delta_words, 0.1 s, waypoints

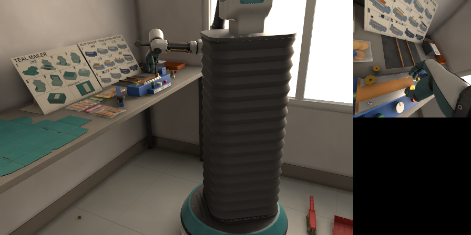R -163 389 1668, 1 100 0, -33 0 94, 37, tips 15 21 124, 24 73 125, 6 73 125, -10 40 66, -21 39 59. Base. Camera 1277, -2 38 92, 100 5 0

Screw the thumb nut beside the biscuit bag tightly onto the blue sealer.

R left 45 up 1 near 9 ccw 41 open 1t500500500i500500500m500500500r500500500l500501499 B500501500
